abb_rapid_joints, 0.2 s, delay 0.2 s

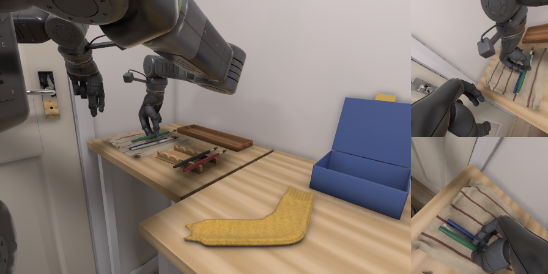R joints 66 42 -67 74 72 -80 -7, 528 -286 42, -36 -25 -90, 73 52 -44, 8, tips 15 34 124, 24 57 126, 6 58 125, -10 41 60, -21 40 55. L joints 85 -4 -88 93 47 -98 96, 429 -133 148, 0 1 -100, -100 -4 0, 38, tips 15 -20 125, 24 -73 126, 6 -73 125, -10 -41 66, -22 -39 59. Torso joints 328. Base. Camera -242 -285 273, 93 -22 -30, -22 -97 3
T_ROB_R: MoveAbsJ [66.3,41.7,-66.6,73.6,72.3,-79.8,-7.4], vmax, fine, tool0;
T_ROB_R: g_MoveTo 8.2;
T_ROB_R: Set_thumb [14.9,34.3,124.2];
T_ROB_R: Set_index [23.7,56.8,125.7];
T_ROB_R: Set_middle [6.4,58.1,124.9];
T_ROB_R: Set_ring [-9.5,41.1,60.2];
T_ROB_R: Set_little [-20.8,40.1,55.0];
T_ROB_L: MoveAbsJ [84.7,-3.8,-88.1,93.4,47.0,-98.0,95.8], vmax, fine, tool0;
T_ROB_L: g_MoveTo 38.1;
T_ROB_L: Set_thumb [14.7,-20.0,124.6];
T_ROB_L: Set_index [23.8,-73.2,125.5];
T_ROB_L: Set_middle [6.3,-73.1,125.5];
T_ROB_L: Set_ring [-9.7,-40.5,65.6];
T_ROB_L: Set_little [-21.7,-39.4,59.1];
Set_torso [327.6];
Set_base [0.0,0.0,0.0];

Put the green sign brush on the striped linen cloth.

T_ROB_R: MoveAbsJ [69.5,34.3,-68.2,63.5,70.9,-82.8,-9.0], vmax, fine, tool0;
T_ROB_R: g_MoveTo 0.0;
T_ROB_R: Set_thumb [15.0,40.4,122.3];
T_ROB_R: Set_index [22.9,53.2,124.6];
T_ROB_R: Set_middle [6.3,57.1,124.4];
T_ROB_R: Set_ring [-9.6,41.3,59.8];
T_ROB_R: Set_little [-20.4,40.1,55.1];
T_ROB_L: MoveAbsJ [84.7,-4.0,-88.1,93.4,47.0,-98.1,95.9], vmax, fine, tool0;
T_ROB_L: g_MoveTo 38.0;
T_ROB_L: Set_thumb [14.8,-19.9,124.6];
T_ROB_L: Set_index [23.8,-72.8,125.5];
T_ROB_L: Set_middle [6.3,-73.7,125.3];
T_ROB_L: Set_ring [-9.7,-40.0,66.0];
T_ROB_L: Set_little [-21.3,-39.7,58.4];
